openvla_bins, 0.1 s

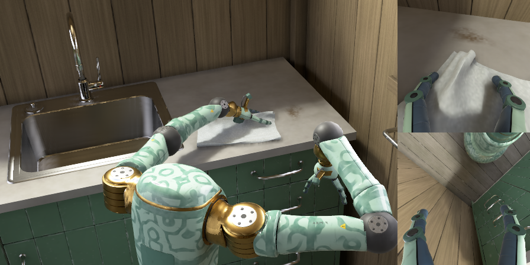R 309 154 1376, 7 85 52, -86 -21 47, 83, tips 0 -50 96, 0 49 97. L 211 -50 1855, 85 16 49, 38 46 -81, 65, tips 0 40 98, 0 -36 99. Camera 1856, -7 -85 -52

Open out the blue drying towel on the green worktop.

128 128 128 128 128 128 255 128 128 128 128 128 128 128 128 128 128 128 128 130 128 126 128 128 130 128
